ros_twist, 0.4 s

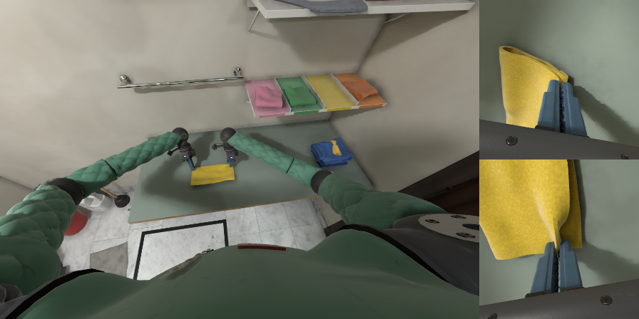R 671 -39 793, -21 0 -98, 98 0 -21, 4. L 677 190 791, -50 -13 -86, 87 -4 -50, 2. Base. Head -9 54. Camera 137 -9 1603, 57 -9 -82, -15 -99 0

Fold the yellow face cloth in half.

right_twist: {linear: {x: 0.000, y: 0.000, z: 0.001}, angular: {x: 0.00, y: 0.00, z: 0.00}}
right_gripper: {position: 0.022}
left_twist: {linear: {x: 0.000, y: 0.000, z: 0.001}, angular: {x: 0.00, y: 0.00, z: 0.00}}
left_gripper: {position: 0.022}
cmd_vel: {linear: {x: 0.000, y: 0.000}, angular: {z: 0.000}}
head: {pan: 0.00, tilt: 0.00}
